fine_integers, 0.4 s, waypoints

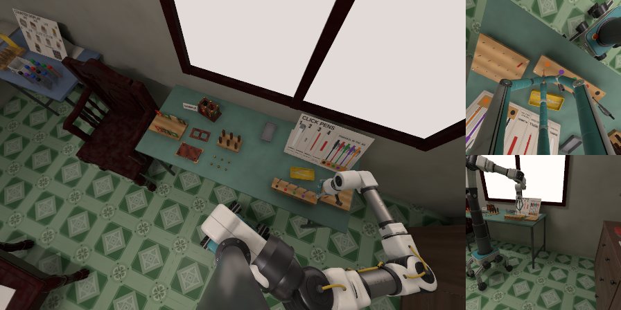R 483 -214 911, 0 0 -100, -29 96 0, 1, tips 0 -6 199, 7 4 199, -5 3 199. Base. Head 39 69. Camera 19 26 2038, 28 23 -93, 63 -78 -1
48311,-21363,91106,4666,-31048,-14,96,0,-648,19912,707,382,19926,-520,322,19911,0,0,0,6826,12000

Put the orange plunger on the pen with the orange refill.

48328,-21421,90980,4657,-31066,-18,0,100,82,19674,-696,-263,19331,615,-259,19410,1,13,1,6826,12000
